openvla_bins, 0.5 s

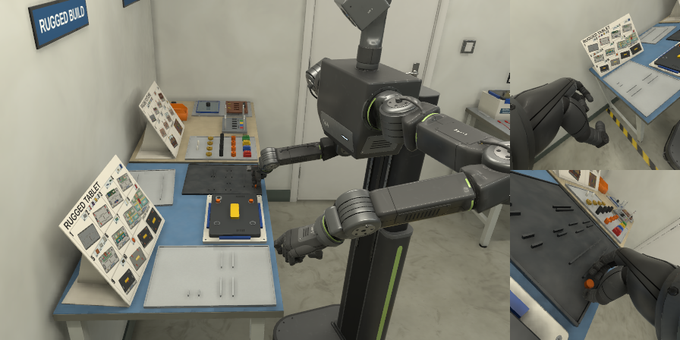R 7 60 1751, -10 86 49, -22 -50 84, 26, tips 13 20 105, 20 59 105, 5 58 106, -8 34 55, -18 33 50. L 92 185 891, 1 70 71, 99 8 -9, 26, tips 13 -13 90, 13 -66 92, 6 -36 62, -8 -34 55, -18 -32 50. Base. Camera 875, 3 -89 -46

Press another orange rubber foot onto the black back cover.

128 130 127 128 128 128 37 128 134 128 129 122 128 128 121 128 128 128 128 128 128 128 128 128 128 128 128 128 80 128 128 128 128 128 128 128 128 128 128 128 128 128 128 128 128 128 128
